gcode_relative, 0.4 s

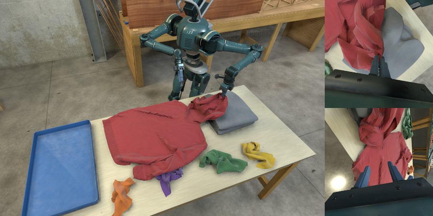R 292 189 1022, 29 60 -75, 34 67 66, 50. L 157 504 1017, -3 -9 -100, -99 -15 4, 4. Base. Camera 1155 1104 1938, -43 -57 -70, -80 60 0

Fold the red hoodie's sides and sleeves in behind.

T2 G91 G1 X-58.1 Y10.8 Z-55.5 A-0.6 B3.2 C3.1 S0.0
